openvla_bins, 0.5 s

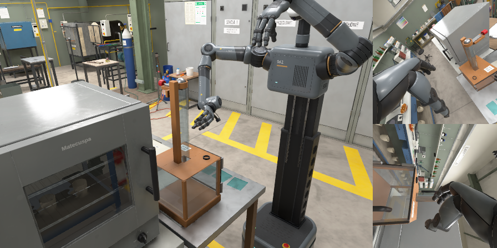R 54 12 1327, -74 61 -28, 33 -3 -94, 55, tips 17 11 123, 27 82 124, 6 82 124, -16 82 121. L 287 -302 972, 3 91 41, 70 -31 64, 96, tips 17 13 122, 29 -106 124, 6 -107 125, -18 -107 121. Camera 1725, -3 -91 -41

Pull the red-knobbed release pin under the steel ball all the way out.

117 71 98 113 195 112 146 128 128 128 128 128 128 128 128 128 128 128 128 128 128 128 128 128 128 255 128 128 128 128 128 128 128 128 128 128 128 128
